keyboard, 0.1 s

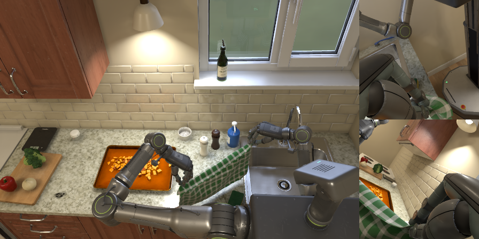R 292 1086 978, -54 81 21, -74 -58 34, 0, tips 17 46 149, 25 60 149, 5 60 149, -15 57 145, -33 60 130. L -58 1103 763, -2 98 -20, -99 0 11, 0, tips 17 -45 149, 26 -60 149, 5 -57 149, -15 -58 145, -33 -60 130. Camera 2292, -4 68 73, 100 7 0

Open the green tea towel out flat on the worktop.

R> r1 L> r1
